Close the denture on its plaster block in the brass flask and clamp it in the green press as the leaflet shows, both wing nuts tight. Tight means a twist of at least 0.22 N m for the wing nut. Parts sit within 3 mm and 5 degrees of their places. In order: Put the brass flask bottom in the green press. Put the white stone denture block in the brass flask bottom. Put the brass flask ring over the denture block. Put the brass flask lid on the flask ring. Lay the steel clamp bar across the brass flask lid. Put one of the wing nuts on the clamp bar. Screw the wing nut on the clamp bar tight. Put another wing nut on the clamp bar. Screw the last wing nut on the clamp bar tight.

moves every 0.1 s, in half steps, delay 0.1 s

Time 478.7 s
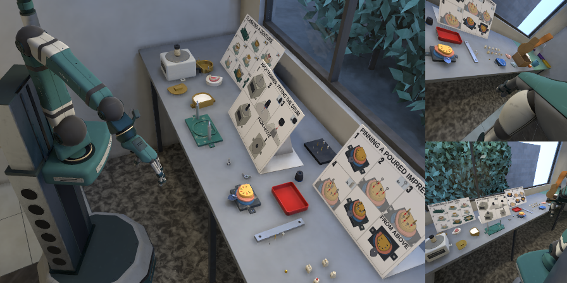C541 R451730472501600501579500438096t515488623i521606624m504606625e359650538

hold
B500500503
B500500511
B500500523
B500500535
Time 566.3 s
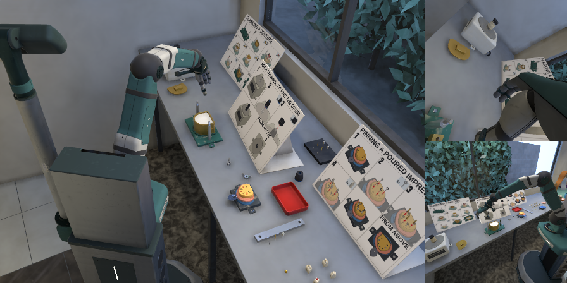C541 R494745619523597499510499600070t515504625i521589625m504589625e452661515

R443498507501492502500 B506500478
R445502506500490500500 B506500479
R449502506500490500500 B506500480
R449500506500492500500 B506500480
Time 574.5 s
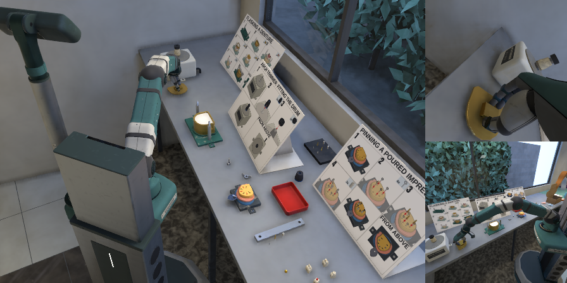C541 R458779671523597505479500598025t515528625i521565626m504572625e448697558

Rt502517494i500487495m500494498
Rt504529488i499478491m500489496
Rt504534485i499475490m500488496
hold
Rt505533485i498476490
hold
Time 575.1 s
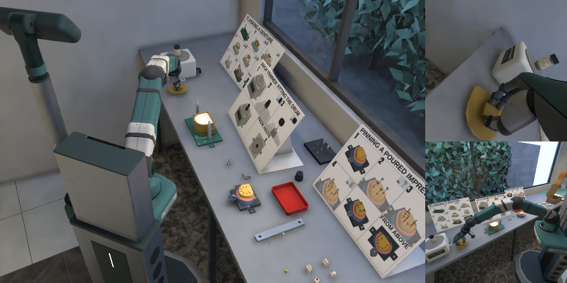C541 R458779671523597505480500598019t515530624i526561625m504568625e448697558

hold
R499496498
R499492498t506534484
R500488500500500500500
R500486500
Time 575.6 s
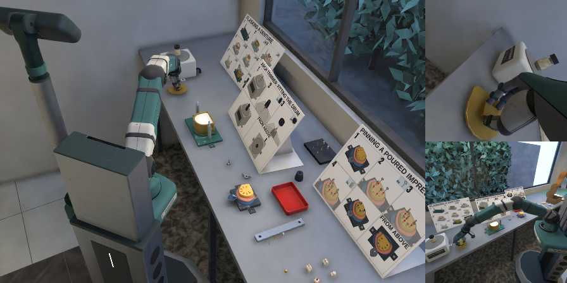C541 R458778671523597505480500598019t515531624i528561625m504569625e448696558

R500484500i492476489m501489496
R500484500
R498484501t507532485
R497484499m500494498
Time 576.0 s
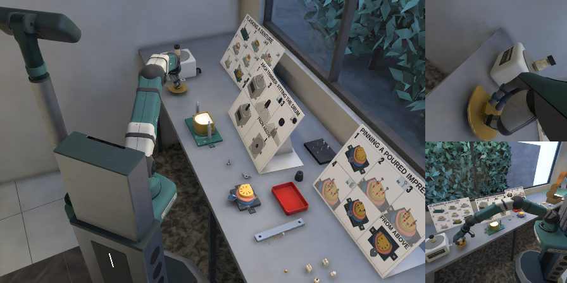C541 R458776671523597505480500598017t515532624i521564626m504565624e448695558

R500484500
R502484499t503532485m500498499
R500486500
R499490498
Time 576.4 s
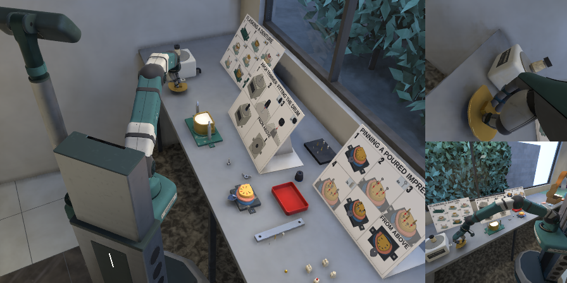C541 R458774671523597505480500598016t519532624i519565626m504563623e447694557

Rt501531486i501472488m500498500
hold
hold
R500498500
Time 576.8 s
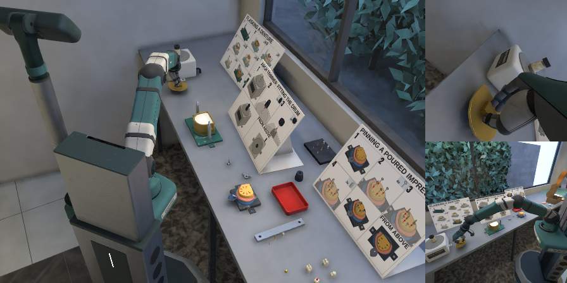C541 R458773671523597505480500598016t518533623i518565626m504563623e447694557

R500502500
R500504500
R500504500t501531486
R500504500
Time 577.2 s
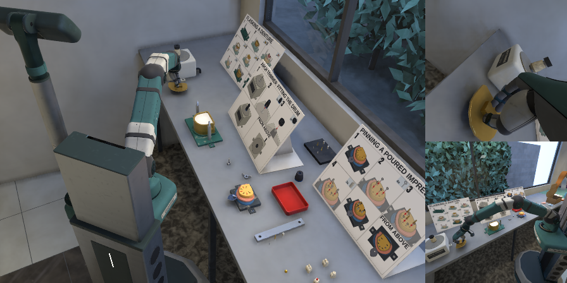C541 R458775671523597505480500598016t518533623i518565626m504563623e447695557

R499504498
R499504498
R499504498
R500504500t501531486i501471487
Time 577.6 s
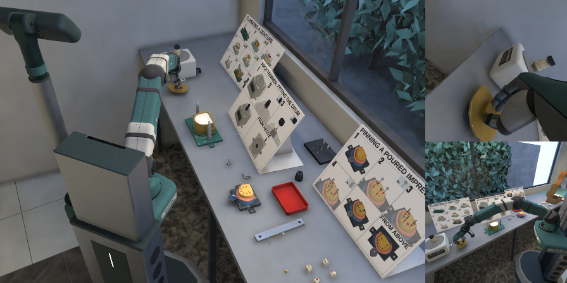C541 R458777671523597505480500598017t517533623i518565626m504563624e447696558

R500504500
R500506500
R499508498
hold
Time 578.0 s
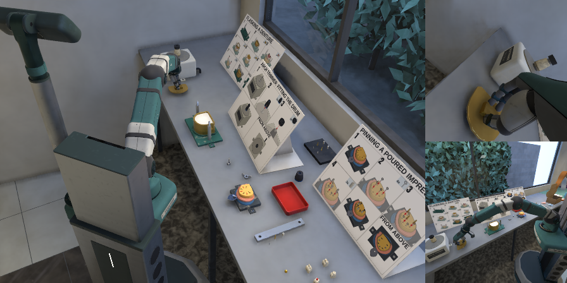C541 R458778671523597505480499598017t516532624i525563626m504565624e448696558

R500498500500500500500t505530486i495475490m500491497
R498498501
hold
hold
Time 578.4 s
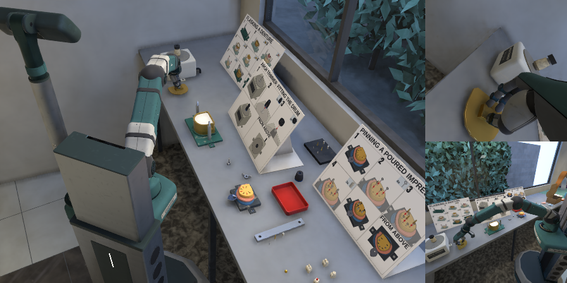C541 R458778671523597506480499598009t513536623i527558625m504562623e448696558

hold
Rt507531486i492477490m500495499
R500496500
Rt511530486i493475489m500497500
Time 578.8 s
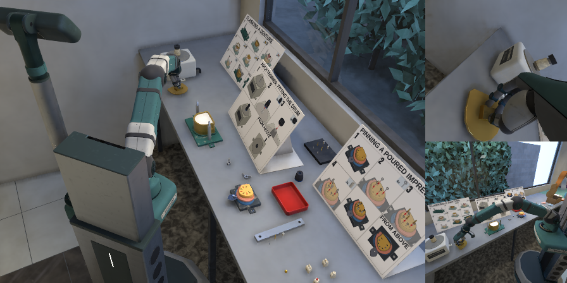C541 R458778671523597505480499598003t509539622i527558625m504555621e448696558

hold
hold
Rt515530485i498474487
hold
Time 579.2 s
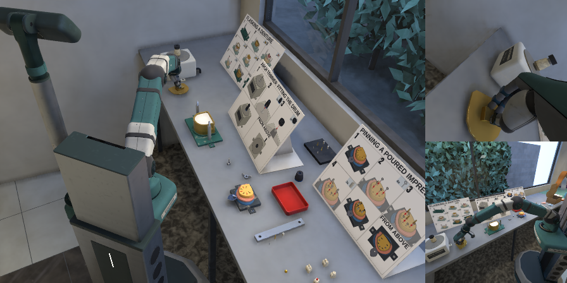C541 R458778671523597505480499598002t506538622i521558626m504553621e448696558

hold
R499496498
hold
R500500500t508520493i498484494
Rt501504499i500497499
Rt500498500i500502500m500502500
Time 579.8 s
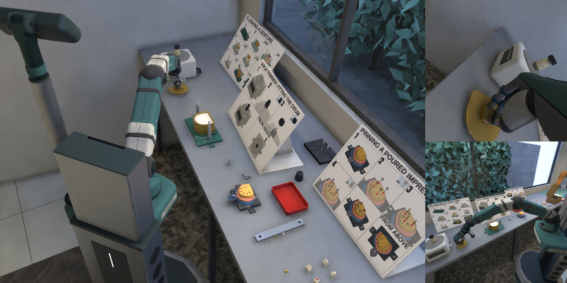C541 R458778671523597506480499598002t507538623i522558626m504553621e448696558

Rt500496500i500504500m500504501
Rt502491500i500508499m500509501
Rt505478501i500521499m500519503
Rt507478501i499516500m500519503
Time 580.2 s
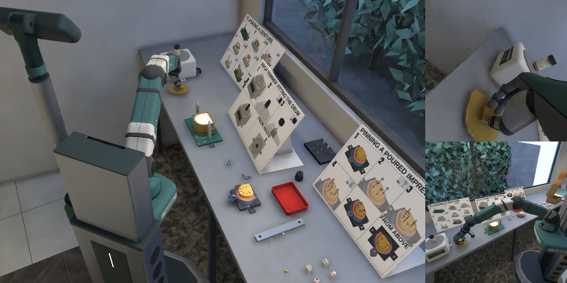C541 R458778671523597506480499598015t508532623i523564625m504559622e448696558

Rt507484501
Rt503496500m500507501
Rt501501500i499500500
hold
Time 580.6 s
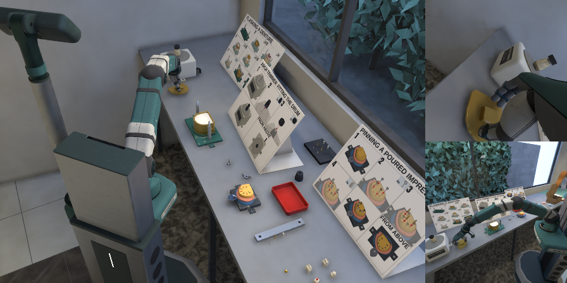C541 R458778671523597506480499598048t515514624i522578626m504576625e448696558

hold
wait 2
R502502499500506504500
R506502498497512510500
R508502499498514511500
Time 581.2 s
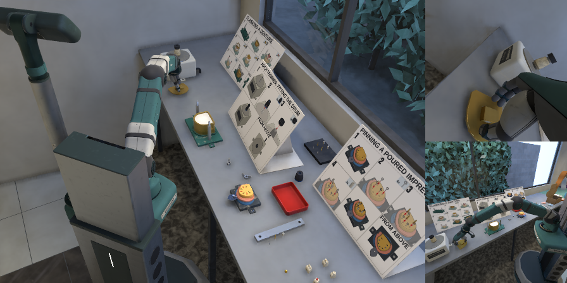C541 R458778671521598504483499598047t515515624i521578626m504577625e448696558

R509504501498516511500
R509504501499518513500
R511502500500518513500
R511500496500516511500
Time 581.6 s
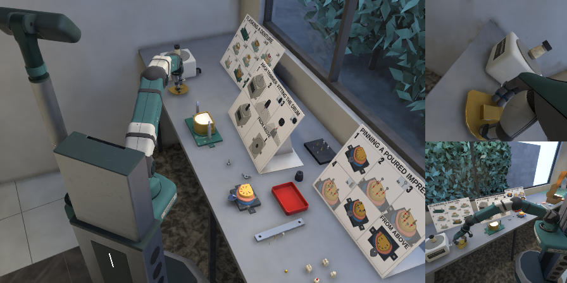C541 R460779671512599501495500600047t515515624i521578626m504577625e449698559

R511502494499512509500
R510502492500508504500
R510502492
R509500490
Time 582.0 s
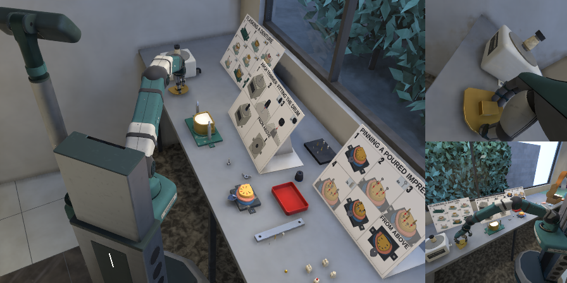C541 R462779670507600500504500600047t515515624i521578626m504577625e450697558

R511500489500502500500i500499500
R512498491i500498500
R512498491t500501500
R511500489500502500500i500497499
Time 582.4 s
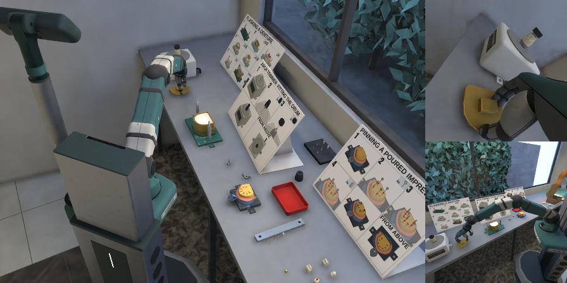C541 R463779668507600500505500600048t515515624i521579626m504577625e451695557

R510500488
R508498486i500496499
R507496489
R507498489498502501500i499497500
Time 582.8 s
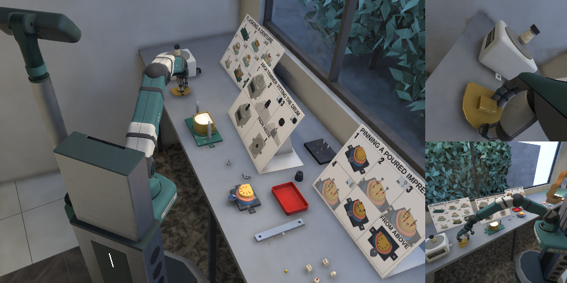C541 R465779665507600500506499600046t515516624i522578625m504577625e451693556

R507500489i499497500
R506500487
R506500487
R506498487500502500500i500497500
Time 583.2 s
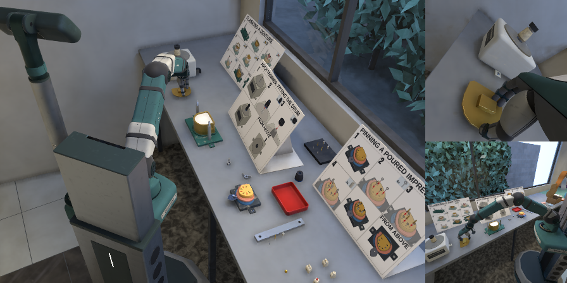C541 R467779663507600499507500600046t515516624i521578625m504577625e452691555

R506500487
R506500487
R505500490i500497500
hold
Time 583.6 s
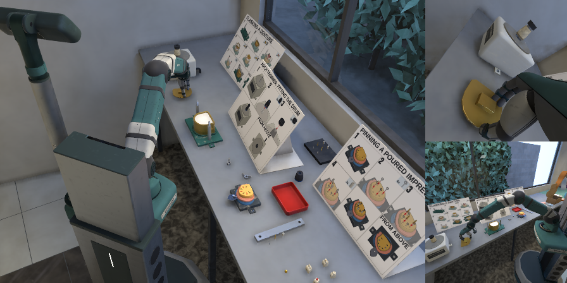C541 R468779661507600499507500600046t515516624i521577625m504577625e452689553

hold
hold
R502500495
R502502493
R503502490
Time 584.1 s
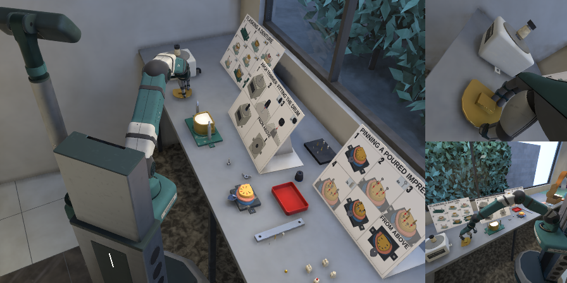C541 R468779660507600499507500600046t515516624i521577625m504577625e452688553

R502500489500502500500i500498500
R504500488
R502500489
R503500490
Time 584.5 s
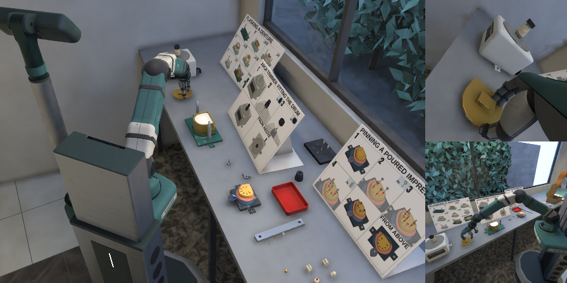C541 R468779658507600500508500600046t515516624i521577626m504577625e453686552

R501500491
R499500498503500501500i499498500
R496500506
R492500512503500501500
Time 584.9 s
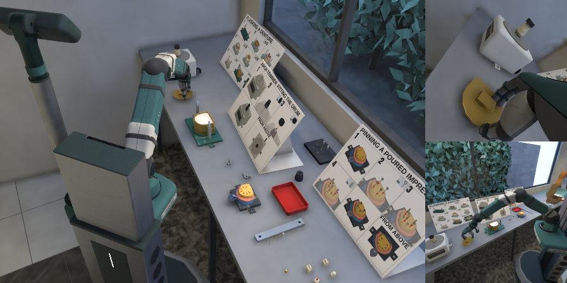C541 R469779657507600500509499600046t515516624i521577626m504577625e453685551

R490500514503500501500t500504501i500496500m500496501
R489500511503500501500t501508499i500494499m500498500
R487500505502498499500t500503500i501498500m500497500
R486498503t501510498i500494499m500496499
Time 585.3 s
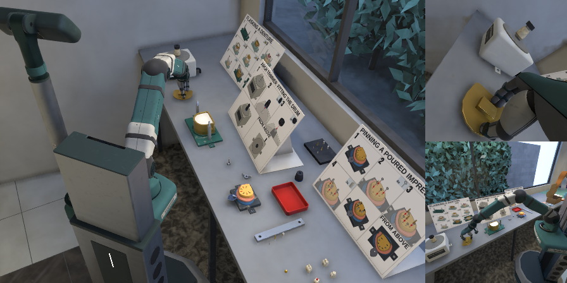C541 R467779659506600502509498600039t515519624i520572625m504575625e452686552

R486498503500498500500t500499500i501502500m500499500
hold
Rt499495501
hold
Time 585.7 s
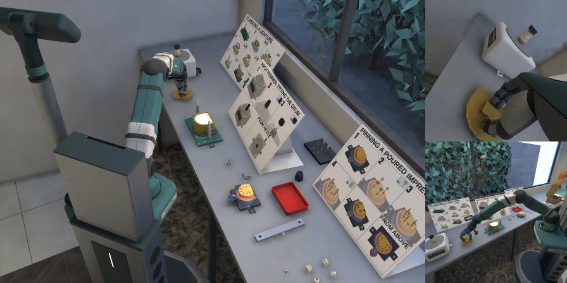C541 R464779660506600502507497600035t516523624i521572625m504573625e451686552

hold
R497502499501502502500
R497504499501504504500
R499504498501504504500
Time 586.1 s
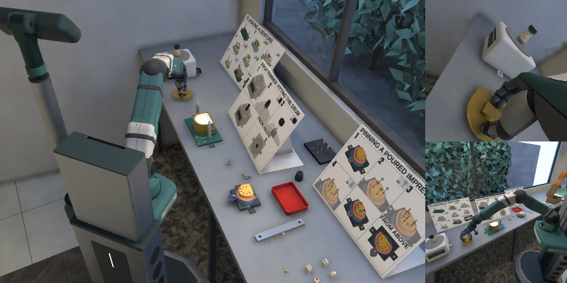C541 R464779659505600502508497600038t515520624i522573625m504573625e451686552

Rt501500500
R500504500
hold
hold
Rt502500500
hold
R500502500t503500501
R500502500500500500500
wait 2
Rt500506500i500496500m500496500
